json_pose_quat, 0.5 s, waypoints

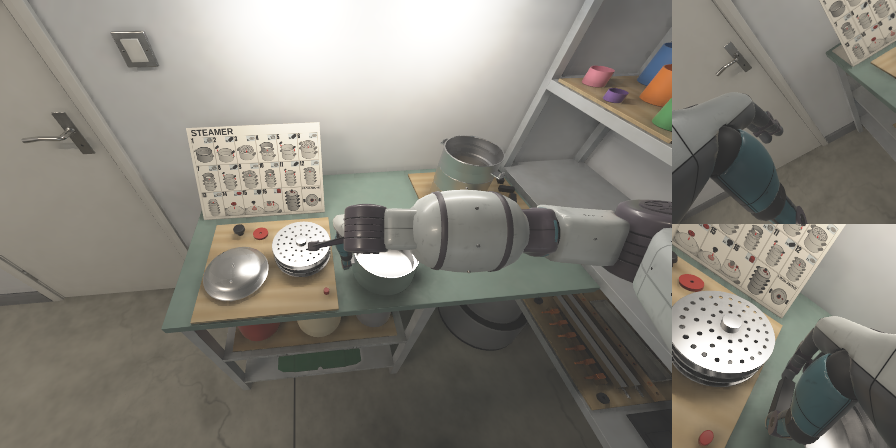R 618 -95 92, 0 0 -100, 100 -4 0, 29, tips 22 24 153, 23 90 155, 9 56 79. L 498 665 263, 0 0 -100, -100 0 0, 119, tips 21 14 152, 30 -130 154, 6 -130 154. Base. Head -8 47. Camera 184 -11 682, 68 -9 -73, -14 -99 0
{"right": {"position": [0.618, -0.095, 0.092], "rotation": [0.000, 0.721, 0.693, -0.003], "gripper": 0.029, "thumb": [0.022, 0.024, 0.153], "index": [0.023, 0.090, 0.155], "middle": [0.009, 0.056, 0.079]}, "left": {"position": [0.498, 0.665, 0.263], "rotation": [0.000, 0.707, -0.707, 0.000], "gripper": 0.119, "thumb": [0.021, 0.014, 0.152], "index": [0.030, -0.130, 0.154], "middle": [0.006, -0.130, 0.154]}, "base": [0.000, 0.000, 0.000], "head": [-0.139, 0.821]}

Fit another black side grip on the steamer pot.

{"right": {"position": [0.618, -0.095, 0.086], "rotation": [0.000, 0.721, 0.692, -0.002], "gripper": 0.014, "thumb": [0.024, 0.048, 0.148], "index": [0.026, 0.067, 0.150]}, "left": {"position": [0.498, 0.664, 0.263]}}
